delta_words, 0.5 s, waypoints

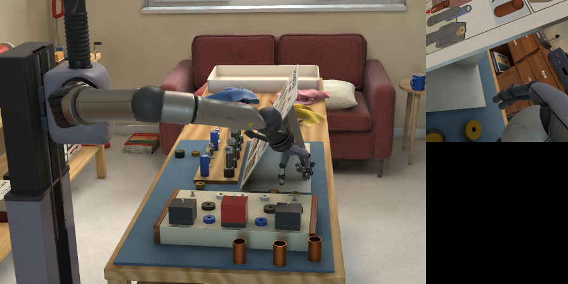R 196 653 1650, -1 100 0, 84 1 54, 67, tips 13 0 104, 20 79 105, 6 80 106, -8 34 55. Base. Camera 718, -1 31 95, 100 3 0

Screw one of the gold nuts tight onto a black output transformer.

R down 12 tipaway 0 open 1i500500500m500500499r500500499 B500500500
